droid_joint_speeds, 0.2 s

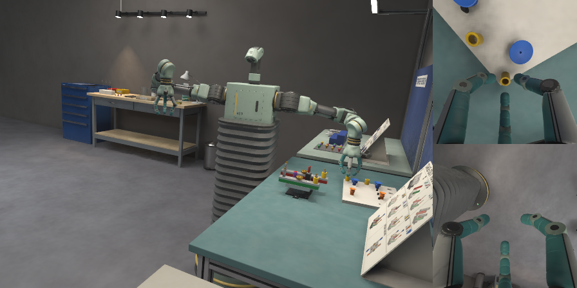R joints 118 87 -89 128 -128 145 -104, 283 -420 270, 0 0 -100, 1 -100 0, 63, tips 0 -39 147, 34 20 147, -34 20 147. L joints 106 127 -111 123 -137 107 -43, 127 567 57, 0 0 -100, 99 -11 0, 37, tips 0 27 146, 23 -13 147, -23 -13 147. Torso joints 400. Base. Camera 1818 453 513, -92 -33 -23, -36 93 7

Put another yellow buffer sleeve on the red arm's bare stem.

[0.01, 0.00, 0.00, -0.01, -0.01, 0.02, -0.01, 0.56, 0.000, 0.000, 0.000, 0.000, 0.000, 0.000, 0.000, 0.000, 0.000, 0.10, 0.02, -0.12, -0.02, -0.07, -0.01, 0.00, 0.74, 0.000, 0.000, 0.000, 0.000, 0.000, 0.000, 0.000, 0.000, 0.000, -0.003, 0.000, 0.000, 0.00]
